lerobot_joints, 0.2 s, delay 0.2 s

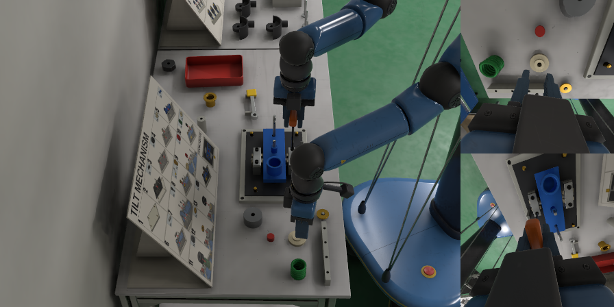R joints -24 21 83 0 -105 -36, 519 -17 155, 0 0 -100, 87 -50 0, 21. L joints 0 31 50 0 -81 -36, 608 213 58, 1 0 -100, -59 -81 0, 30. Torso joints 844. Base. Camera 1071 987 1286, -24 -63 -74, -92 40 -4
{"right_j1.pos": -24.5, "right_j2.pos": 21.5, "right_j3.pos": 83.1, "right_j4.pos": -0.2, "right_j5.pos": -104.9, "right_j6.pos": -35.6, "right_grip.pos": 23, "left_j1.pos": -0.3, "left_j2.pos": 31.2, "left_j3.pos": 49.7, "left_j4.pos": 0.0, "left_j5.pos": -80.7, "left_j6.pos": -36.0, "left_grip.pos": 32, "t1.pos": 844.1, "forward.pos": 0.0, "left.pos": 0.0, "turn_left.pos": 0.0}

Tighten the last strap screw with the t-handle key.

{"right_j1.pos": -24.4, "right_j2.pos": 21.3, "right_j3.pos": 83.2, "right_j4.pos": -0.1, "right_j5.pos": -104.5, "right_j6.pos": 19.0, "right_grip.pos": 11, "left_j1.pos": -0.3, "left_j2.pos": 31.3, "left_j3.pos": 49.5, "left_j4.pos": 0.0, "left_j5.pos": -80.6, "left_j6.pos": -36.0, "left_grip.pos": 32, "t1.pos": 844.0, "forward.pos": -0.1, "left.pos": -0.1, "turn_left.pos": 0.0}
